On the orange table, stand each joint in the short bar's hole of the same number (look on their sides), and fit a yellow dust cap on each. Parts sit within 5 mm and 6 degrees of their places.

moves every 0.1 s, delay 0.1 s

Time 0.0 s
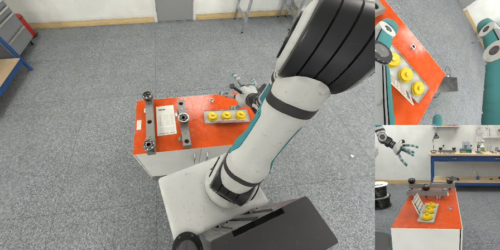C559 R564652394490555583599501511158t500410647i585472647m553573647r447573647l415472647e544531298

hold
B504504500
B512514500
B522526500
B527533500
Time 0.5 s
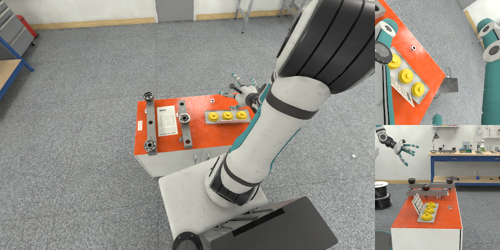C559 R563652394490555583599502511158t500410647i585472647m553573647r447573647l415472647e541531299

R495500502 B527531500
B519522500
B508510500
R507499497
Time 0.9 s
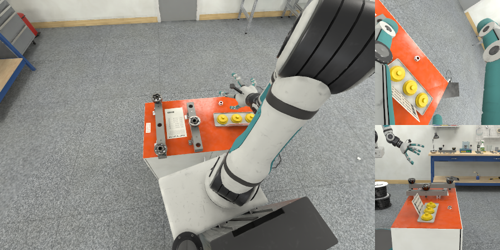C559 R565652393490555583599501511158t500410647i585472647m553573647r447573647l415472647e546531297

hold
hold
hold
hold
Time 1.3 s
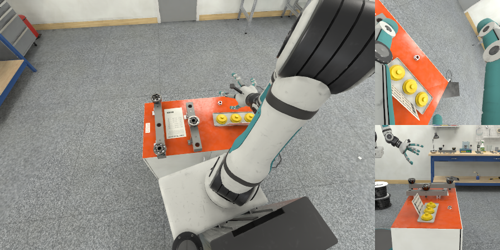C559 R564652394490555583599501511158t500410647i585472647m553573647r447573647l415472647e543531298

hold
hold
R500500499500499499500
R496505500498493495500t500504500i496501500m498497500r502497500l504501500
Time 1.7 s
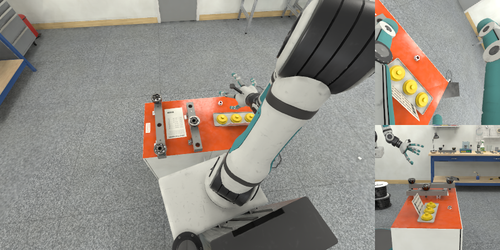C559 R564653394490555583599501512158t500410647i585472647m553573647r447573647l415472647e544531298

R490511501495486490500t500507500i493502500m496494500r504494500l507502500
R485518501493478484500t500510500i491503500m494492500r506492500l509503500
R481523501493471479500t500510500i491503500m494492500r506492500l509503500
R479525500493467477500t500508500i491503500m494493500r506493500l509503500
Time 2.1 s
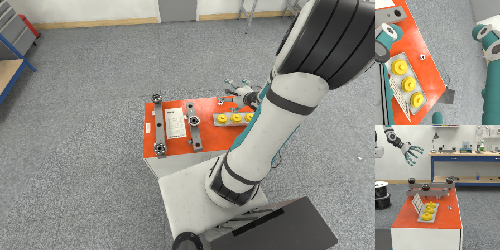C559 R558660394479565573589481542141t500421647i575475647m546564647r454564647l425475647e545532303

R479524500493465477500t500506500i497501500m498497500r502497500l503501500
R479523501495465477500t500500499i501500500m500501500r500501500l499500500
R480523502496465477500t500502501i489504501m493490501r507490501l511504501
R480523502497464478500t500497500i499500500m500499500r500499500l500500499
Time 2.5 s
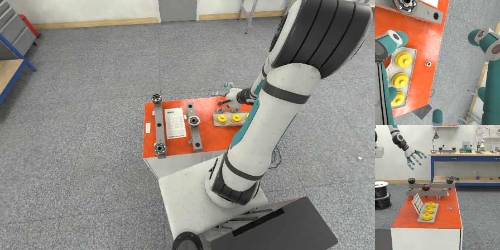C559 R548671394472580553546462581131t500426647i570477647m543559647r457559647l430477647e545535311

R479523502498464478500t500501500i499500499m500500499r500500499l501500499
R480523502499464479500t500508500i492503500m495493500r505493500l508503500
R480523502499464479500t500518500i476508499m485480499r515480499l524508500
R481522501500463480500t500502500i499500500m499499500r501499500l501500500
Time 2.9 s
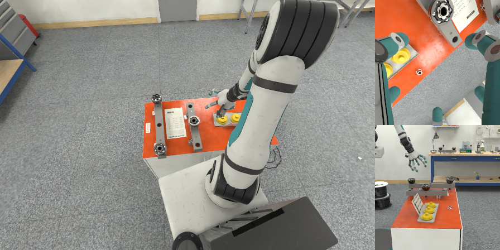C559 R540682395475590536484459590109t500434647i558481647m536550647r464550647l441481647e542540320

R480521500501463481500t500493499i511496499m507509499r493509499l489496499
R481522500501463482500l485495499
R481522500501462482500m505507499r495507499
R480522499502461483500
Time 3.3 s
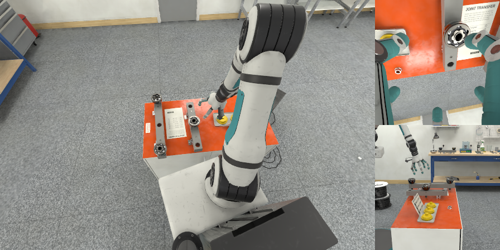C559 R532692395484595525429471564127t500428646i568478647m542558647r458558647l432478647e536544329

R479522499503461484500
R481523499503462485500
R482524500503462485500
R482526501504461486500
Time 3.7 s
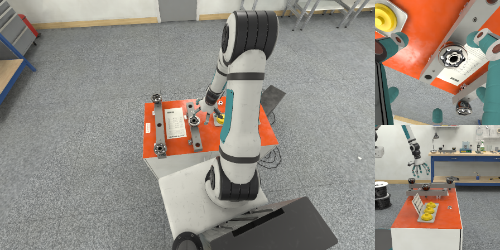C559 R524702395493597522401490512129t500428646i569477646m543559646r457559646l431477646e529551336

R482527501504461488500
R486526501503466490500
R489524501503474492500
R492522502502485496500
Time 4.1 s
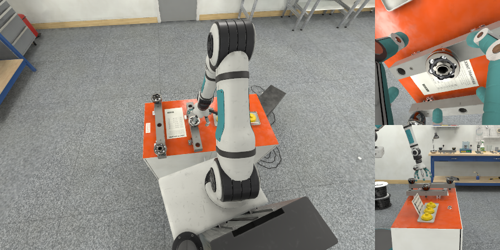C559 R518714396497597524408506462129t500428646i569477646m543559646r457559646l431477646e524559344

R495520503
R498512501
hold
hold
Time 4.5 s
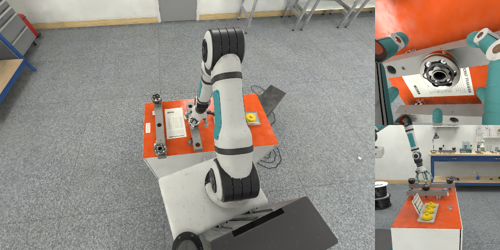C559 R516720397497597524410507458129t500428646i569477646m543559646r457559646l431477646e522564347

R501499499
hold
R500501500t500504500i498501500m499498500r501498500l502501500
R493508500499499500500t500507500i495502500m497495500r503495500l505502500
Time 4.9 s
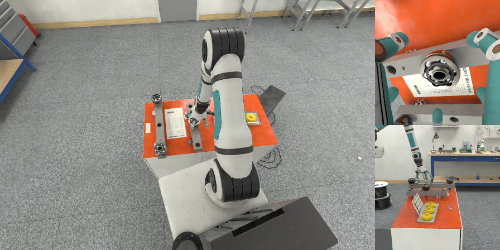C559 R516720398497597524410507458128t500428646i569477646m543559646r457559646l431478646e522564347

R487517502499498500500t500510500i491503500m495493500r505493500l508503500
R488526505499498500500t500509500i490503500m494492500r506492500l510503500
R493531507499498500500t500507500i489504500m493491500r507491500l511503500
R497525506t500504500i489504500m493491500r507491500l511504500
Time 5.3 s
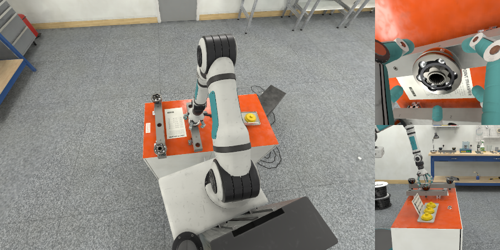C559 R512731400496598522411507455106t500440646i558481646m536550646r464550646l442481646e519573353

R499516503t500504500i489504500m493491500r507491500l511504500
R500507501t500505500i489503500m493491500r507491500l511504500
Rt500507500i489503500m493490500r507490500l511503500
R501499499t500509500i489503500m493490500r507490500l511503500
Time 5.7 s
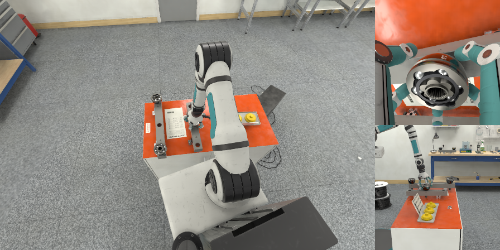C559 R511735401496598522411507455084t500446646i545485647m528540647r472539647l454485647e518578355

Rt500510500i501500500m501501500r503496500l499500500
Rt500511501r500501500l499500500
Rt500504500i498502499m499498499r502498499l502501499
Rt500509497i481507495m488483495r511484495l519506495
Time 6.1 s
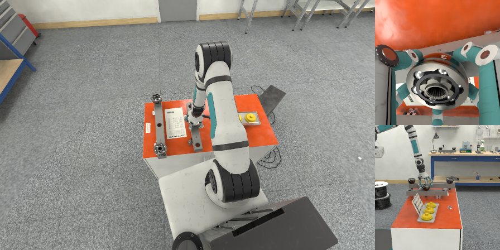C559 R511735401496597522411507455078t500455647i546485647m529540647r473538647l454485647e518577355

R501497499t500519493i467511488m478470487r521470486l533510488
R501487499t500528488i459513480m473463479r526463478l542513480
R501474499i460514481m474464480r526465479
R500457500l540514481
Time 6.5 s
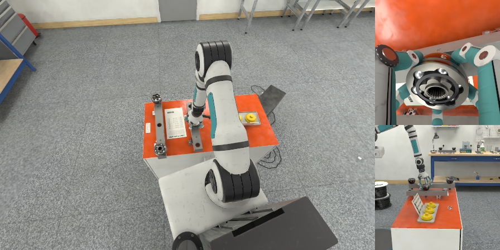C559 R511731400496598522411507455074t500455646i543485646m527537647r474536647l457486646e519574352

R501442497i460515481m474465480
R501441492t500527489
R501449485
R504464468
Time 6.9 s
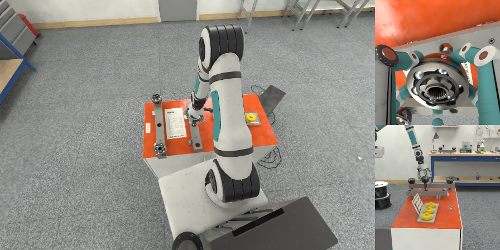C559 R511710397496597522411507455074t500456646i543485646m527538647r474536647l457487646e520557341

R507476454i461516481l540512481
R509486445500499500500
R510492446
R510499447
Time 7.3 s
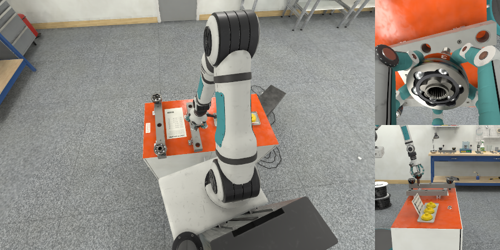C559 R514705376496597523411507454074t500456646i543485646m527538647r474536647l457487646e521547331

R509504451
R507508464
R505511478i461517481r524464479
R503506490
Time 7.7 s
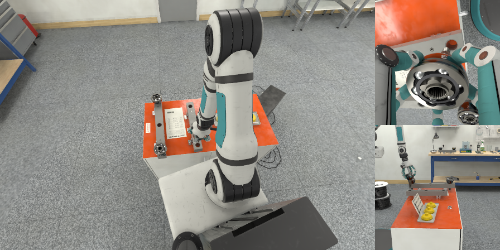C559 R517710361496597523411507454074t500456646i543485646m527538647r474536647l457487646e521548333

R501499496
hold
hold
hold
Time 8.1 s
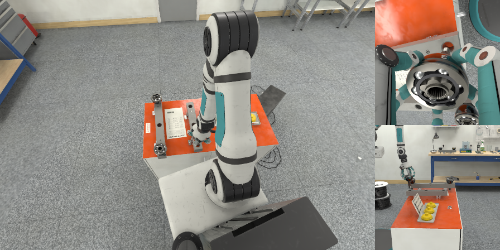C559 R517711360496597522411507454074t500456646i543486646m527538647r474536647l457487646e521549333

hold
hold
R502495499i461518480r525465479l539513481
hold
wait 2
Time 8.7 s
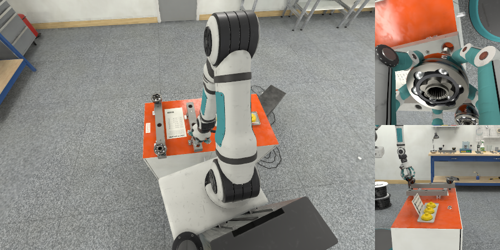C559 R517711360496597522411507454074t500456646i543486646m527538647r474536647l457487646e521549333

R500501499499499500500
R499507500498499500500
R499511500498500500500
R499513500
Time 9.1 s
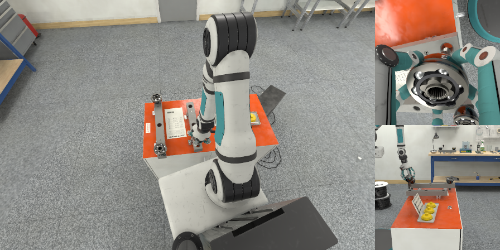C559 R517714360496598520412506453074t500456646i543486646m527538647r474536647l457487646e521552337

R500514499
R500514499
R501513499i462519480
R501512499
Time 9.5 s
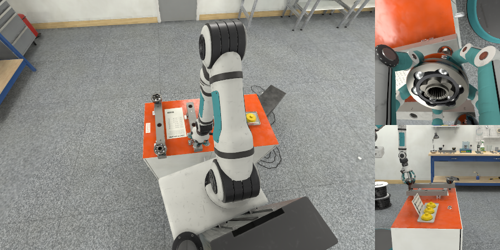C559 R516722360496598520412506454074t500456646i543486646m527538647r474536647l457487646e519560344

R501515499
R500518499
R500517498
R501513498
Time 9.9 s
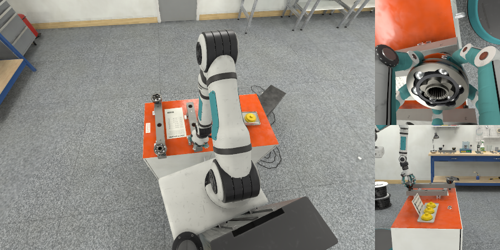C559 R516731360496598520412506454074t500456646i543486646m527538647r474536647l457487646e518569350

R501506497
R501500498
R501497498
hold
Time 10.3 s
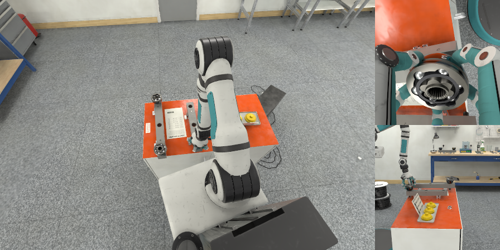C559 R516735360496598520412506454074t500456646i543486646m526538646r474536647l457487646e518572352

hold
R501501499t500514496i479510493m486480493r514481493l521507493
R501500498t500499500i500500501m500499500r500500501l501500500
Ri501500500m501500500r500500501l500500501
Rr500500499l501500500
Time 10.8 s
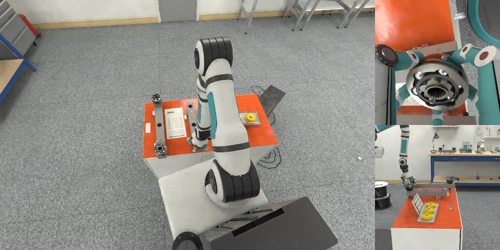C559 R516735360496598520412506454077t500454646i544486647m527539647r472537648l455486647e518572353

Rt500500499m501500500r500500499l501500500
R501497499t500499500i501500500r500500499l500500499
R501487499t500496500i504499500m503504500r498503500l496499499
R501475499t500491501i509497500m505507500r495508500l493497499
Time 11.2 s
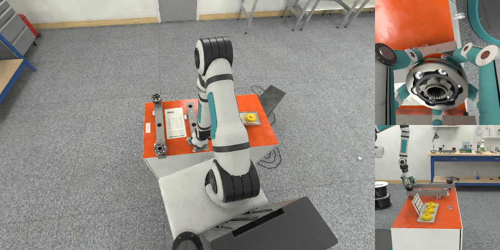C559 R516733360496598520412506454081t500452646i546485646m529541647r471539647l452486647e518570351

R499462498500499500500t500489500i510497500m507508499r493511499l490496499
R495455496500498500500t500489500i511496500m507508499r493510499l490496500
R480459492502492500500t500489500i510496500m507508500r494508500l490496500
R463470487503487501500t500489500i511496500m506509500r494508500l490496500
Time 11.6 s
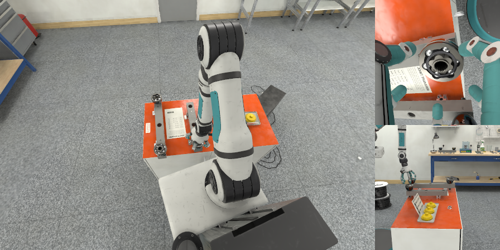C559 R512716359495598521414506449108t500438646i559481647m537550646r464550646l441481646e516554338

R452484483503483501500t500489500i511497500m506509500r494508500l490496500
R449494481503482501500r495506500
R448498482503482502500i504499500r497504500l496499500
R448498483502482503500m501501500
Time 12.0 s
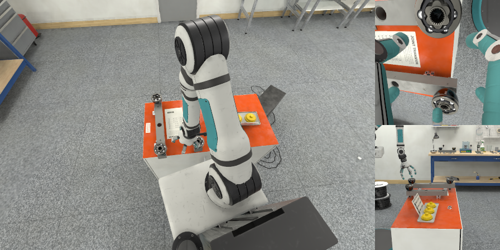C559 R491712352488597523430509429128t500427646i569478647m542559646r458558647l432477646e502550329

R449499483502482503500
R450502484503483503500
R452509486503485503500
R456516488502487503500
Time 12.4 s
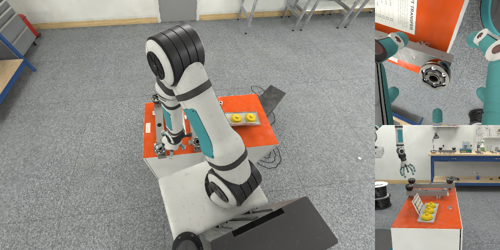C559 R469714346480595523449510415129t500427646i569478647m543559646r457559647l431478646e489553323

R468520494501491502500
R483519500
R495511502500499501500
R500503500
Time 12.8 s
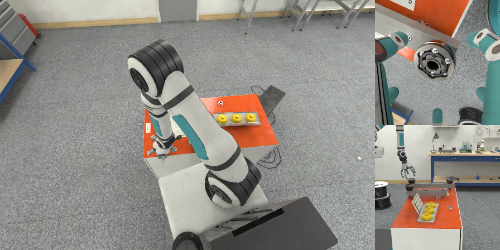C559 R459721345477595522456510411129t500427646i569478647m543559646r457559647l431478646e481560324

hold
hold
R499510504t500503500i499500500m499498500r501499500l502501500
R497521507t500507500i495501500m497495500r503496500l505502500
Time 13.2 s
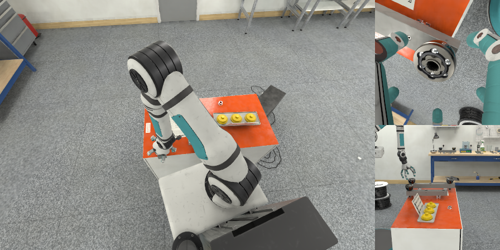C559 R459723345476595523456510411129t500428646i569478647m542559646r457559647l431478646e480562325

R496527509t500510500i492502500m495493500r505493500l509503500
R496525508500501500500t500510500i490503500m494491500r506492500l510503500
R497519505t500507500i490504500m493491500r507491500l511503500
R499513503t500504500i489504500m493491500r507491500l511503500
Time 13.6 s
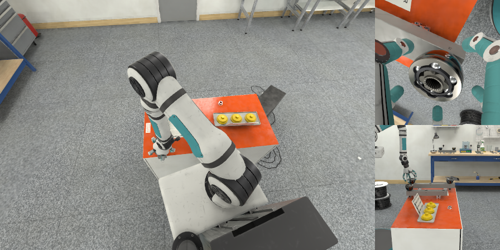C559 R457733348477595522455510411106t500439646i559481647m536549646r464550647l442481646e476572330

R500506501t500504500i489504500m493491500r507491500l511504500
Rt500505500i489503500m493491500r507491500l511504500
Rt500507500i489503500m493490500r507490500l511504500
Rt500509500i489503500m493490500r507490500l499500500
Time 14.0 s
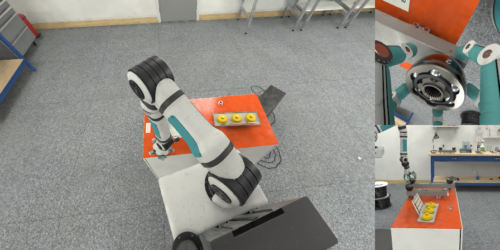C559 R456735349477595523455510411084t500445646i546485647m528538646r472539647l453485647e475574331

R502499499t500510500i494502500m497496500r504495500
Rt500511500i501500500m501501500r500501500
Ri498502499m499498499r502498499l501501499
R501497500t500509497i482507494m489484494r512484494l517506496
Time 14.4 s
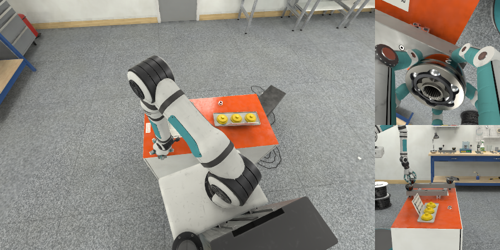C559 R457735349477595523455510411077t500454647i544485647m527538647r472539647l450484647e475574331

R501488499t500519493i467511486m479471486r521470486l532510490
R501475499t500528488i458514478m474463478r527462478l541513483
R501457500l539514484
R503442500m474465479r525464479l538514484
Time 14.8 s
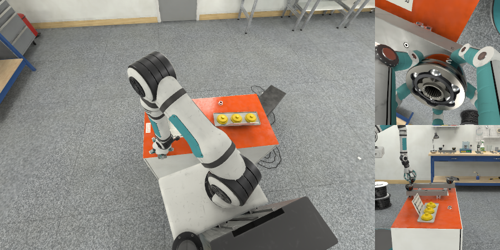C559 R457727348477595522455510411073t500455646i542485647m526535646r474537647l454485646e479566327

R506441504500502501500t500527489i459515479m474466479
R510450510500504501500
R521465520500508500500
R532476529500512500500
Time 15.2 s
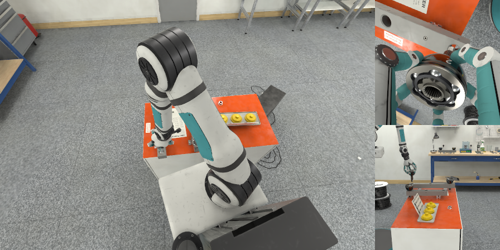C559 R461707354478595524449510414073t500456646i542486647m526536646r474538647l454485646e492549320

R539485536500515500500
R541491539501515500500
R541495539501514500500
R541497537501514500500
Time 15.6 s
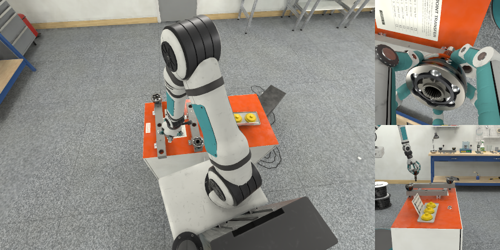C559 R478705369484595528432509427073t500456646i542486647m526536646r474538647l454485646e503548326

R541496537501514500500i460516479m474466479r524463479l537515484
R541495537501514500500
R541495537500513500500
R541495538500513500500
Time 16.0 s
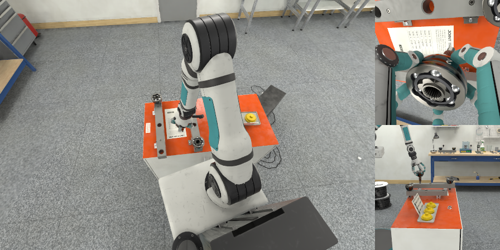C559 R495705384489595530419509442073t500456646i542486647m526536646r474538647l454485646e512550333

R540498538501512500500
R537503534501510500500
R528508524501507500500
R517509513501504500500
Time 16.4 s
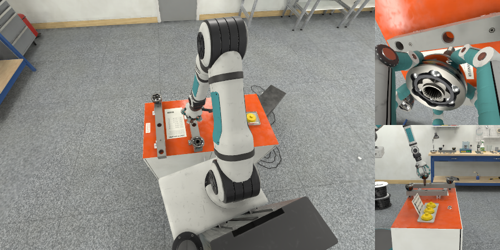C559 R509709398494595532411510455073t500456646i542486647m526536646r474538647l454485646e519555340

R508505504i460516479r523463480l537516484
hold
hold
hold
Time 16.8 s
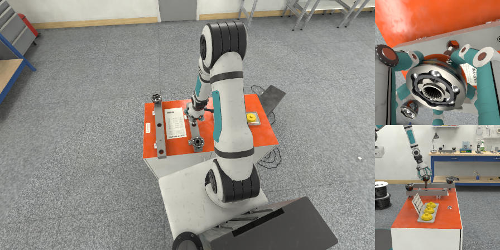C559 R511711400495595532411510456073t500456646i541486647m526536646r474538647l454485646e520558342

hold
Ri460517479l537517483
R501498499
R501502498500500500500
R502507498
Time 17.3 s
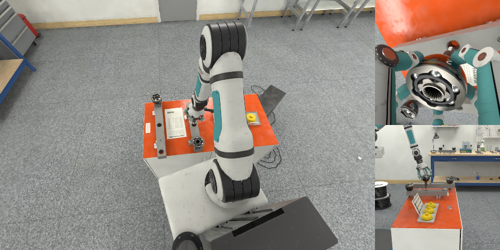C559 R511713400495595532411510456073t500456646i541486647m526536646r474538647l454485646e520559343

R502511499
R502514498
R501514498500500500500i461517479l536518483
R501513498
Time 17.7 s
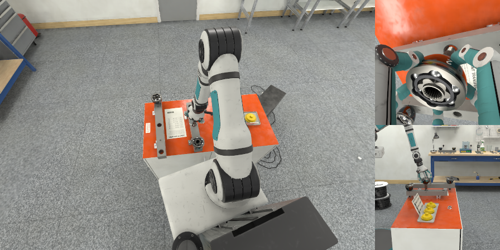C559 R512720400495595532411510456073t500456646i541487647m526536646r474538647l454485646e520565347

R501513499
R501515499
R501518498
R501518498
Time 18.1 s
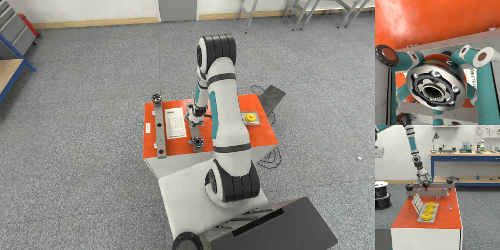C559 R512729400495595532411510456073t500456646i541487647m526536646r474538647l454485646e519572352

R500515498t501525490
R500509498
R500503497
hold
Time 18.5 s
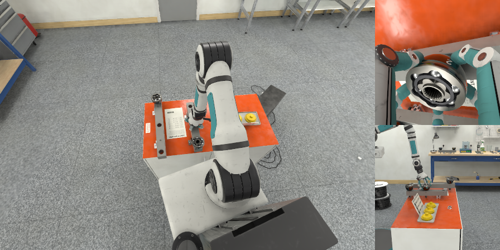C559 R512735400495595532411510456073t500456646i541487646m525536646r474538647l454485646e519577355

R501498498
Rl536519483
hold
hold
R500501499t500513497i479509493m486481493r513479493l520510495
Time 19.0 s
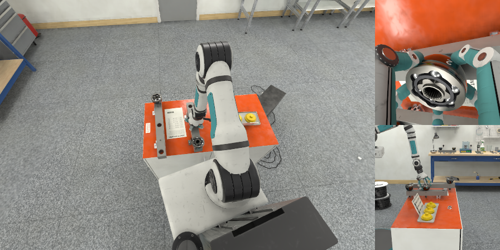C559 R512735400495595532411510456073t500456646i541487646m525536646r474538647l454485646e519577355

Rt500499500i499500500m500499500r500499500l501500500
R500500499i501500500m500501500r500500501l499500500
R500500499r500501500
R500499499t500500499i500501500m500501500l500501500
